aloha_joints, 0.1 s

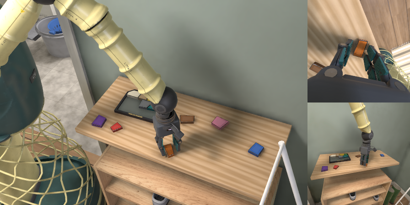R joints 137 -5 -4 107 13 -31 58, 728 -220 27, 0 0 -100, -93 -37 0, 43. Torso joints 630. Base. Camera 840 -1040 1076, -12 70 -71, 99 8 -10
[2.390, -0.095, -0.076, 1.859, 0.234, -0.544, 1.005, 0.39, 0.630, 0.000, 0.000, 0.000]

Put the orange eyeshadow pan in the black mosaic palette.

[2.387, -0.094, -0.075, 1.860, 0.235, -0.538, 1.004, 0.39, 0.630, 0.000, 0.000, 0.000]
